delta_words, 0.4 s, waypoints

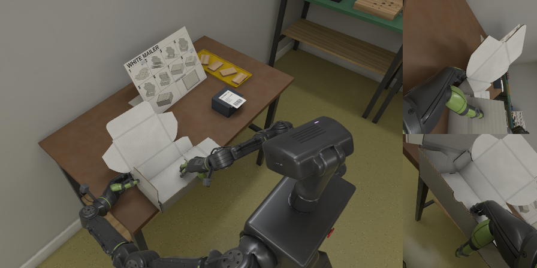R -31 1110 703, -3 100 2, -91 -3 42, 96, tips 15 -13 123, 21 106 124, 4 109 125, -13 106 122, -28 104 102. L -273 1042 671, 86 -4 51, 42 -51 -75, 92, tips 16 5 125, 21 -103 125, 4 -102 125, -13 -102 122, -28 -102 104. Base. Camera 1984, 0 76 65, 100 0 0

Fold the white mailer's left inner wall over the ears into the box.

R right 1 down 12 tipnear 2 tipright 3 close 6t500512503i500493502m499495501r500491500l501494504 L right 21 up 5 near 18 cw 9 tipleft 4 close 16t499487500i500504501m500505500r500510500l501510505 B500500500
